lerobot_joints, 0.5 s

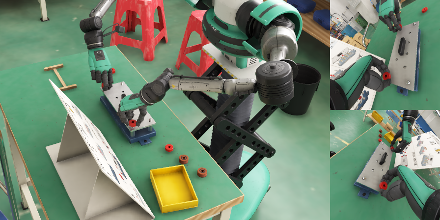R joints 85 51 -88 94 109 -57 -50, 499 -118 81, 0 -1 -100, 10 99 -1, 17, tips 14 31 124, 24 62 126, 6 63 125, -10 43 56, -22 42 51. L joints 103 55 -111 110 82 -37 8, 499 118 82, 0 0 -100, -65 76 0, 17, tips 16 -30 124, 24 -61 125, 6 -63 125, -11 -43 56, -22 -42 51. Torso joints 246. Base. Camera 997 1160 1053, -40 -67 -62, -88 48 5
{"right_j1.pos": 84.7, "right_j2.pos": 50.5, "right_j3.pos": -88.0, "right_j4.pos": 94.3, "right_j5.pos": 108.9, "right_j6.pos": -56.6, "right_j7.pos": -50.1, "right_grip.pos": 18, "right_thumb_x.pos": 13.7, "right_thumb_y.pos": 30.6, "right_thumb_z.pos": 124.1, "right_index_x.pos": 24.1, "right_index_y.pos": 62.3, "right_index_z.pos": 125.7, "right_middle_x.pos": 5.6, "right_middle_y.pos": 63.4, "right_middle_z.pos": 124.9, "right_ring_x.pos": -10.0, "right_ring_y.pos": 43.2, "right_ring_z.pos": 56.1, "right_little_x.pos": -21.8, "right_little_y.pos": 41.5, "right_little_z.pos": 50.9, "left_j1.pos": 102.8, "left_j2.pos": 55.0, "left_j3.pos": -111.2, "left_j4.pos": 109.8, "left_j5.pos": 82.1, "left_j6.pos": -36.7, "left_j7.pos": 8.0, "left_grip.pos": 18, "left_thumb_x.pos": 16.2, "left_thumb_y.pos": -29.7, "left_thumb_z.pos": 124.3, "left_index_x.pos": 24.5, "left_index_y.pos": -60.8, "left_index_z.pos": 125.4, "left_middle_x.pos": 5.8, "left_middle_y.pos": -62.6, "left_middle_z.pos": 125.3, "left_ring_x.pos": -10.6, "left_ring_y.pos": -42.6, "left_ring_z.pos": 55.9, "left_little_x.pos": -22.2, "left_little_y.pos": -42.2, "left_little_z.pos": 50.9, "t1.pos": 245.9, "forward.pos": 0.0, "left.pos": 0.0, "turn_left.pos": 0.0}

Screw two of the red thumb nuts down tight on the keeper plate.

{"right_j1.pos": 88.3, "right_j2.pos": 57.0, "right_j3.pos": -94.4, "right_j4.pos": 108.8, "right_j5.pos": 81.5, "right_j6.pos": -43.6, "right_j7.pos": -0.1, "right_grip.pos": 3, "right_thumb_x.pos": 17.9, "right_thumb_y.pos": 49.8, "right_thumb_z.pos": 118.2, "right_index_x.pos": 21.5, "right_index_y.pos": 50.7, "right_index_z.pos": 121.8, "right_middle_x.pos": 5.7, "right_middle_y.pos": 54.8, "right_middle_z.pos": 121.7, "right_ring_x.pos": -10.3, "right_ring_y.pos": 42.7, "right_ring_z.pos": 55.7, "right_little_x.pos": -21.4, "right_little_y.pos": 41.4, "right_little_z.pos": 51.1, "left_j1.pos": 104.2, "left_j2.pos": 54.1, "left_j3.pos": -113.1, "left_j4.pos": 106.8, "left_j5.pos": 94.7, "left_j6.pos": -35.5, "left_j7.pos": -8.6, "left_grip.pos": 2, "left_thumb_x.pos": 17.0, "left_thumb_y.pos": -49.2, "left_thumb_z.pos": 117.6, "left_index_x.pos": 22.1, "left_index_y.pos": -50.5, "left_index_z.pos": 121.7, "left_middle_x.pos": 5.7, "left_middle_y.pos": -52.3, "left_middle_z.pos": 121.4, "left_ring_x.pos": -10.3, "left_ring_y.pos": -42.4, "left_ring_z.pos": 55.8, "left_little_x.pos": -21.7, "left_little_y.pos": -42.2, "left_little_z.pos": 51.1, "t1.pos": 245.6, "forward.pos": -0.1, "left.pos": -0.1, "turn_left.pos": 0.0}
